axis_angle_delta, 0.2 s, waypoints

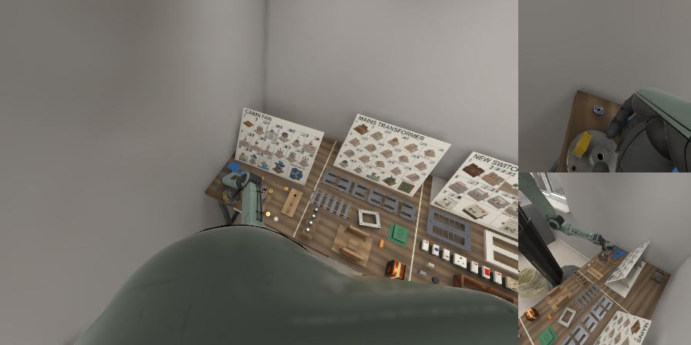R 618 -32 22, -4 10 -99, 91 42 0, 22, tips 22 28 129, 22 85 130, 8 52 89, -13 49 80. Base. Head -17 57. Camera 97 -21 1001, 51 -16 -84, -30 -95 0

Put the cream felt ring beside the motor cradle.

position: -0.3 -0.6 4.4; rotation: 0.56 0.82 -0.09 0.1; thumb: 0.0 0.0 0.0; index: 0.0 0.0 0.0; middle: 0.0 0.0 0.0; ring: 0.0 0.0 0.0
base: 0.0 0.0 0.0
